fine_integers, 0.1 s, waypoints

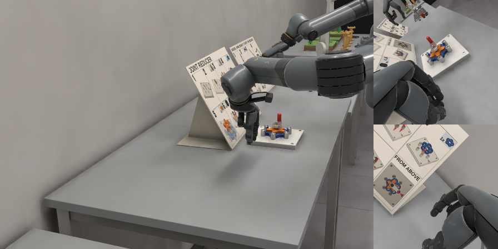R 512 -342 965, 0 0 -100, 97 24 0, 26, tips 17 17 124, 26 76 125, 6 44 75, -13 40 67. L 436 204 890, -1 -1 -100, -10 100 -1, 10, tips 17 -31 123, 24 -57 125, 6 -58 125, -13 -42 57. Camera 48 1517 1373, 39 -87 -31, -91 -40 -3
51186,-34232,96528,19409,24692,-25,2616,1672,1702,12365,2615,7580,12543,560,4357,7465,-1311,4026,6670,43609,20357,89020,1513,-31231,174,1021,1691,-3071,12322,2436,-5672,12487,560,-5813,12457,-1345,-4186,5721

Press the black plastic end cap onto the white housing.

51259,-34226,96622,19413,24690,-22,2636,1680,1690,12362,2653,7632,12539,560,4333,7455,-1338,4049,6509,41977,10461,90565,825,-31205,483,0,1849,-4532,11887,2341,-4832,12184,560,-5111,12141,-1323,-4115,5756
